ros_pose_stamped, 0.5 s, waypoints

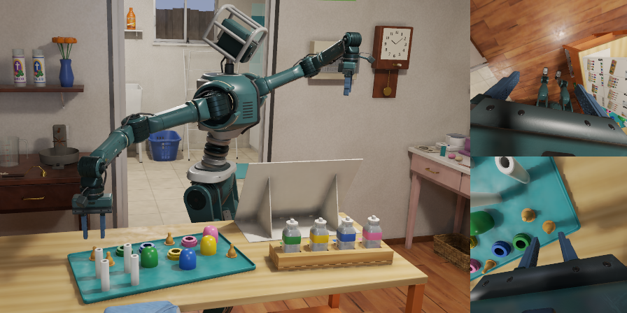R -144 -745 84, 1 0 -100, -89 -45 -1, 38. L 494 176 458, 0 0 -100, 0 -100 0, 110. Base. Camera 636 -1941 689, -27 93 -25, 96 29 3
right_pose: {position: {x: -0.1436, y: -0.7451, z: 0.0845}, orientation: {x: -0.850, y: 0.526, z: -0.001, w: 0.003}}
right_gripper: {position: 0.0379}
left_pose: {position: {x: 0.4938, y: 0.1756, z: 0.4583}, orientation: {x: 1.000, y: 0.001, z: 0.000, w: 0.000}}
left_gripper: {position: 0.1100}
base: {forward: 0.0000, left: 0.0000, turn_left: 0.000}

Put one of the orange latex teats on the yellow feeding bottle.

right_pose: {position: {x: -0.1444, y: -0.7457, z: 0.0264}, orientation: {x: -0.850, y: 0.526, z: 0.002, w: -0.001}}
left_pose: {position: {x: 0.4939, y: 0.1760, z: 0.4575}, orientation: {x: 1.000, y: 0.001, z: 0.000, w: 0.000}}
